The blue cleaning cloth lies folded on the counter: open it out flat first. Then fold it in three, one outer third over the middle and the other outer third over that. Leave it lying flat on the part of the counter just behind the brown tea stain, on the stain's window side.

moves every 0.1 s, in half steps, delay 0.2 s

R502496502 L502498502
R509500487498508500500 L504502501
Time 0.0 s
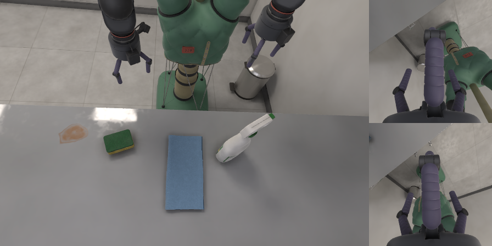C564 R474639362500600500400500497102e464540441 L574617370500600500400500497102e605533449

R521504465496520497495 L509510498500498500500
R534510442495532495500 L513518496500496500500
R544514425493542493496 L516524493500494500500
R547516416493546493500 L518528493
R548518412491550492497 L518528493500494500500
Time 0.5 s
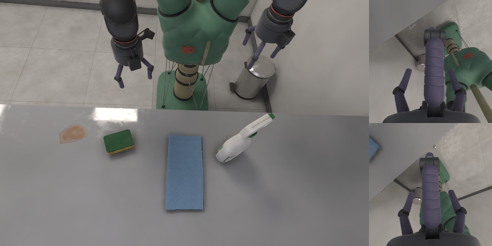C564 R477640356502600498400502509095e465542437 L575619369500600500400500496102e605534448

R549516410491550492500 L518528493
R549516410489550492497 L520528494500494500500
R549516410489550492500 L520530492500494500500
R551518410489550492497 L518528491
R551518410491550492500 L518528493498494500500
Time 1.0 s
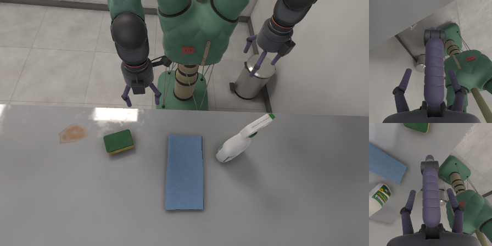C564 R486644337505600492409508541088e470549424 L578625367500600500400500493102e606535446

R551518410491550492497 L518528493498494500500
R550518412491550492500 L520528494
R550518412489550494500 L520530494500494500500
R552520413489550494500 L518528491
R552522414489550492500 L518528491500494500500
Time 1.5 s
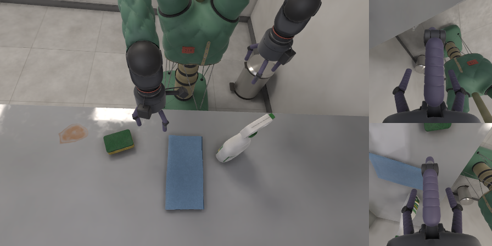C564 R497648319507599485430515570083e476558411 L582632365500600500401500489102e607537443

R554524415489550492500 L518528491500494500500
R555528417489550492500 L518528491500494500500
R558534424489550492500 L518528493500494500500
R561540431491550492500 L518528493
R564546444491550494500 L518530493500494500500
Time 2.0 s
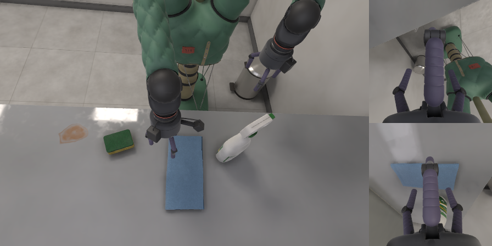C564 R507653302505597477459523588083e486571400 L586638363500600500401500485102e608539440

R568554455491550494500 L518530493
R563556470491546494500 L515526495500494500500
R557550479491540494500 L513522495
R539536487493528495500 L509514496
R524520495495516497500
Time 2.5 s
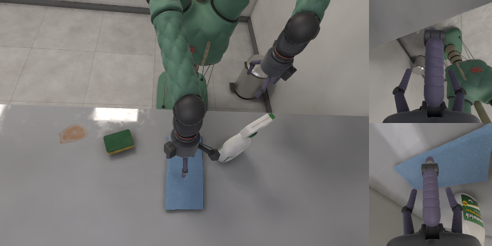C564 R521664291501596472492528596083e498586392 L589644361500600501402500481102e609541437

hold
hold
hold
hold
hold
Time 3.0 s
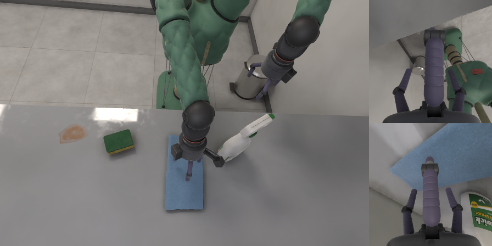C564 R525668290499595469501531595083e502590391 L590646361500600500402500480102e610542435

hold
R497496505 L499496504
R496494507 L497494504
hold
L497494504
hold
R498496502
hold
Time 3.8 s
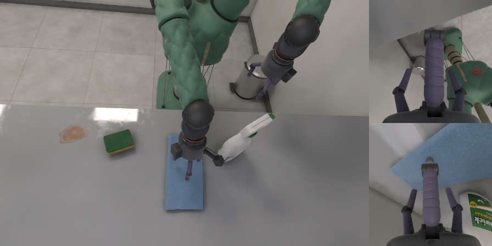C564 R524668290499595469501531595083e501589392 L590646361500600500402500480102e610542436

R498498502
R501518506
R502542509500498500500
R502554509
R501550506
R499530504
hold
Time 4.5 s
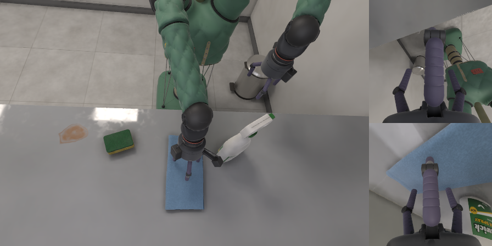C564 R525673291500595469501531595083e501592391 L590646361500600500402500480102e610542436

R499504504
hold
hold
hold
R494500509504500501500
R491498516506500499500
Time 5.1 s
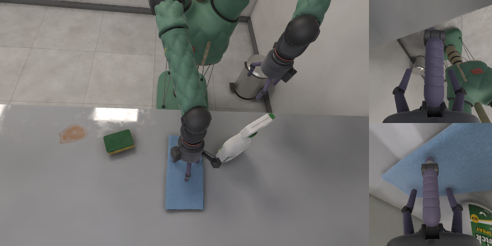C564 R525676291500595469501531595083e501594391 L590646361500600500402500480102e610542436

R485498524508500500500
R482500531508500500500
R479500535508498500500
R479500535508494500500
R479500535506482501500
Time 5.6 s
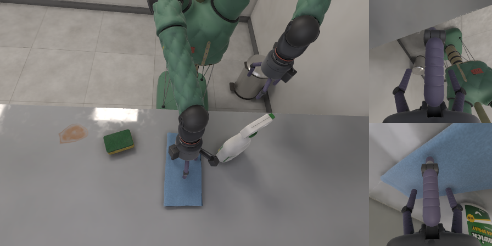C564 R523677294500596473501527596083e500592391 L590646361500600500402500480102e610542436

R481500535502472500500
R483498535500462500500
R483498533500458500500
R483498533500456500500
R485498534500456500500
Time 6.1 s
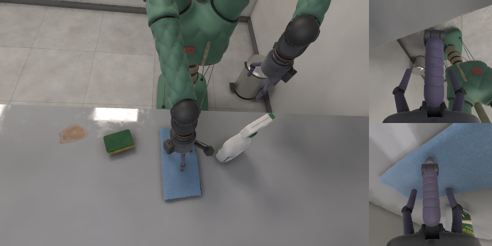C564 R519677300504597476485524596083e495586394 L590646361500600500402500481102e610542436

R487498534500456500500
R489498535500456500500
R489498533500456500500
R489498533500458500500
R489498533500458500500
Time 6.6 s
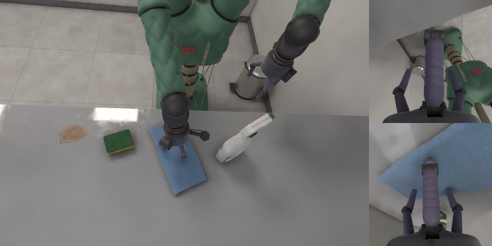C564 R516677306510597478457524587083e489580396 L590646361500600500402500480102e610542436

R491498533500458500500
R491498533500456500500
R494498531500456500500
R494498531500456500500
R494498531502456500500
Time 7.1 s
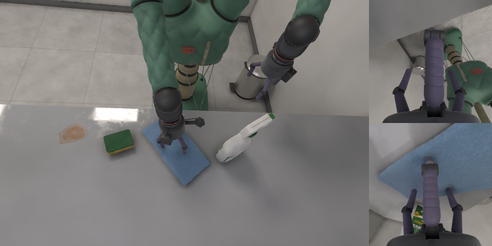C564 R515677313516597482433524570083e485577399 L590646361500600500402500480102e610542436

R496498532502456500500
R496498532500456498500
R496498532500456498500
R496498532500458498500
R498498532500458500500
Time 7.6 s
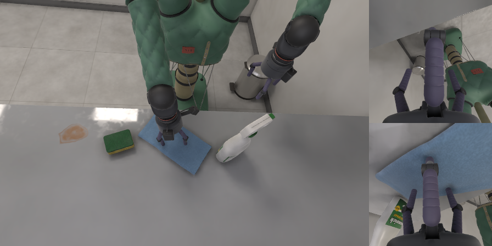C564 R514677318521597488415524547083e482575400 L590646361500600500402500480102e610542436

R498498530500458500500
R498498532500456500500
R498498530500456500500
R498498530500456500500
R500498531500458500500 L496500501498498500486
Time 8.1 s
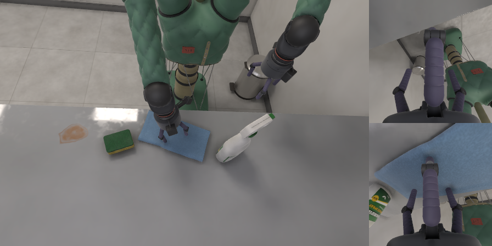C564 R513677324524597495405524519083e480573401 L590646361500600500402500480102e610542436

R498498528500462500500 L469512494498494500500
R499496524500468500500 L437526487500488500467
R499482516 L406540479500482500500
R496466511500486500481 L389546474500480500460
R478454520499482506500 L379552472500478500460
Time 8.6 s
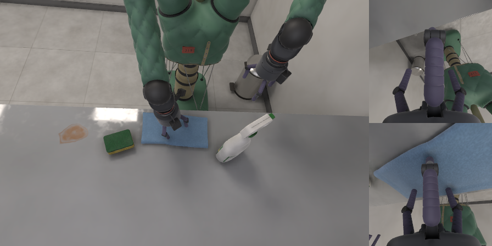C564 R513677330524597501403524493083e480572402 L585648360500600500403500477101e608543434

R454454536495472513463 L377552471498478500460
R435462548494462519500 L375552471498476502479
R426472555493458523468 L375554471498476502500
R424484556493456525500 L375554471500476502500
R424496556493456525500 L379552472500478502500
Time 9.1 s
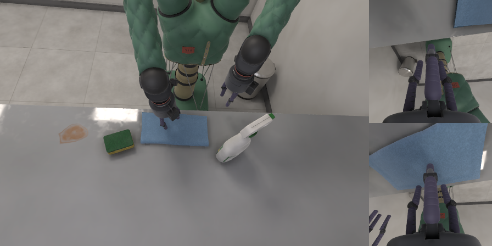C564 R506669335517599502404517476046e478566407 L561659353500600500408500462041e595550421

R433504550494460521500 L393546474500480502500
R445506542495468517500 L411538478498484502500
R466504528498480512500 L444524487
R483500515 L471510494498494500500
hold
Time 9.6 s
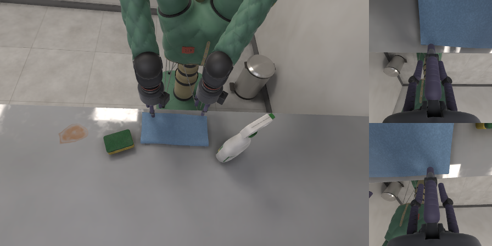C564 R492670345502600500413502450041e473559414 L539669347500600500414500449041e580561411

hold
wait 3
L504498503
R504496501 L506498501
hold
hold
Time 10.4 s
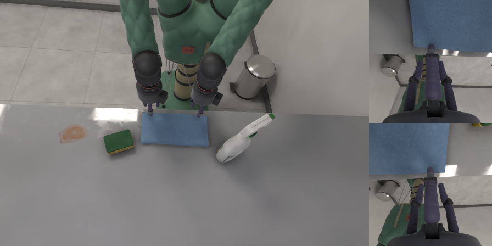C564 R490670346500600500414500448041e472558415 L536670347500600500415500448041e577563410

L504496503
hold
hold
R504516503500504500500 L499514496500504500500
R505532503500508500496 L498532489500508500496
R504540503 L498540489500508500500
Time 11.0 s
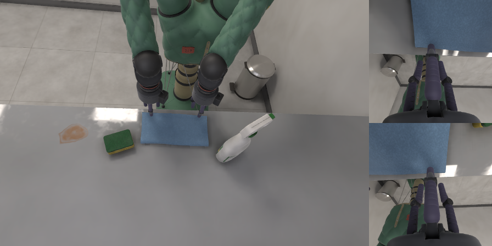C564 R491670345500600500414500448041e472558415 L537670347500600500415500448041e577562410

R502532500500504500484 L499534494500506502484
R502518498 L501518496
R503506496498500500475 L501506496500502502477
R501500494 L501500494500500500500
R502498492500500500492 L502498490500500500491
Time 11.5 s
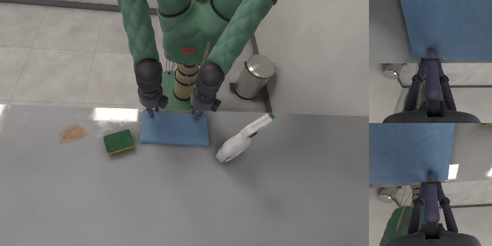C564 R491676345500600500413500451022e473561413 L536676345500600500413500451023e576567407

R500498490500500500494 L502498490500500500494
R502498490 L502498490
R502496490 L502498490
R502496492 L502496492
R501496494 L501496494
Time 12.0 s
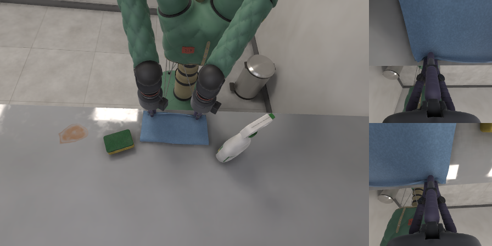C564 R491677343501600500413501451005e473563411 L536677343500600500413500451006e576568406

R501494496500500502490 L501494494500500500490
R502484492 L502484490
R501468484 L501470484
R500452478500500500500 L500452480
R500444478 L500444478
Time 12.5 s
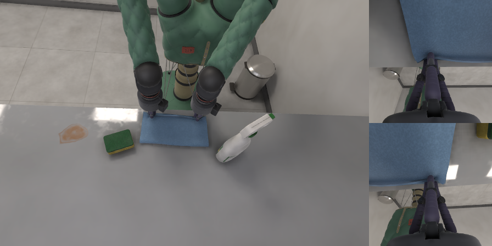C564 R491676341500600500413500451005e473563411 L536676341500600500413500451005e575569405

R501454486 L501454486
L502472492
hold
hold
hold
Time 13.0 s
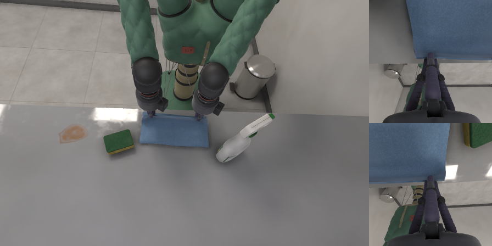C564 R491668338500600500413500451005e474561411 L536668337500600500413500451005e575568406

hold
R502470472492500500500 L501470474492500500500
R500446441485500501500 L501446443484500501500
R500434408477500502500 L500434410478500500500
R499442394473500501500 L499442394473500501500
R499460382469500500500 L499462382469500500500
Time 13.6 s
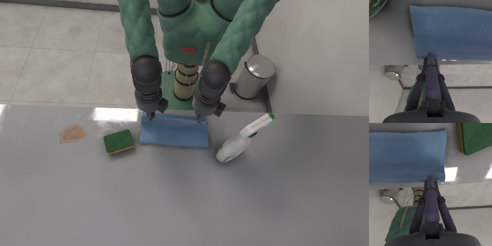C564 R491663332500600496413498451005e474561411 L536663332500600495413498452005e575567406

R498476375465500501500 L500476376465500501500
R498494375463500501500 L501494374463500501500
R498508375461500500500 L500508376461500500500
R499526384461500500500 L499528384463500501500
R499540392463500501500 L499540392463500501500
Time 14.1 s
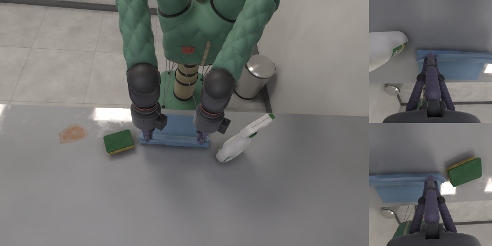C564 R491658308500597475413488453005e477566406 L536658308500597475413488453005e571574401

R500554408467500502500 L500556408467500502500
R498564426473500501500 L501564425471500500500
R500570449479500502500 L500570447479500502500
R500568467485500501522 L500566467485500501521
R501548486 L501548484
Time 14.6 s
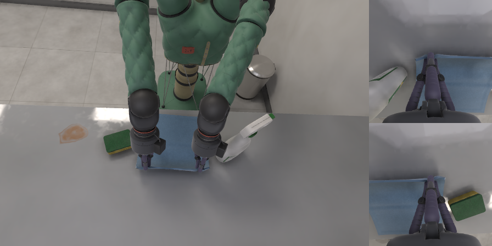C564 R490668288500589455413478456005e480579398 L535668287499589455413478457005e568590395

hold
hold
hold
R502498502
R502496500498500500514 L502494502498500500515
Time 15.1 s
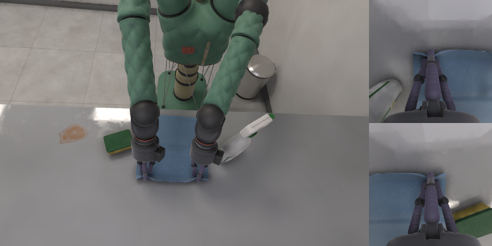C564 R490675285499587451413476457026e480586395 L535676284499587451413476458024e567598393

R501480494 L501480496
R502462492500500500500 L501462494500500500500
R502440511508500500500 L502442513508500502500
R504430544518500500500 L504430544516500499500
R503438586527500499500 L505438587524500501500
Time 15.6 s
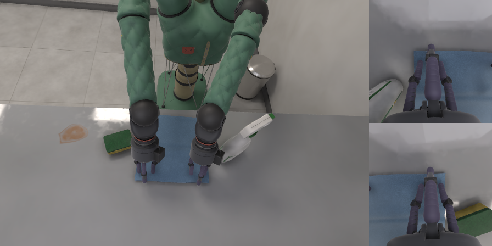C564 R490673284500587451413476458041e480586395 L535673283499587451413476458041e566598393

R504456621531500500500 L506458624531500500500
R506482644533500500500 L505482646535500499500
R506496652535500501500 L508496655537500499500
R505506656537500499500 L507506657537500499500
R504510656537500499500 L509510657537500499500
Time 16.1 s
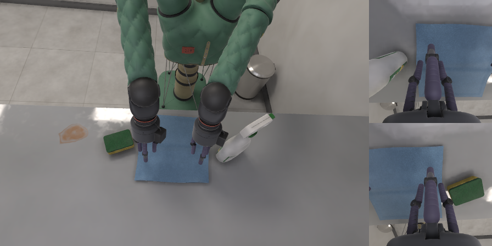C564 R490664302500594467413483454041e478573402 L536664302499594467413483454041e570582398

R503512658537500499500 L507512657537500499500
R504516654535500499500 L506516652535500499500
R504520635533500500500 L505522636533500498500
R502524611527500499500 L504526611527500499500
R502520574518500500500 L502520572518500500500
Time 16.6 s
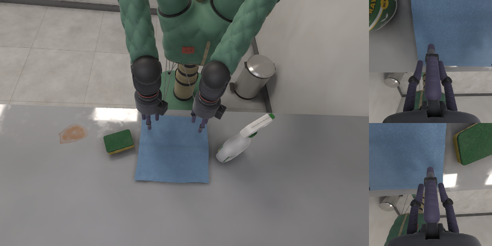C564 R491667332500599489413495451041e474561412 L536666332500599490413495452041e575567406

hold
hold
hold
hold
hold
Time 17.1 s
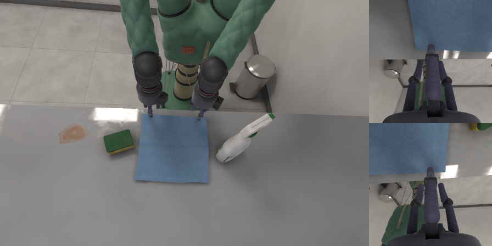C564 R491670344500600499413500451041e473559415 L536670343500600499413500451041e576565409

R502520502 L501520504
R500542502500500500496 L499542504500500500496
R500550502 L499550504e493526476
R500540502500500500484 L500538500500500500484
R502520500 L502520498
R502506498500500500484 L503506496500500500476
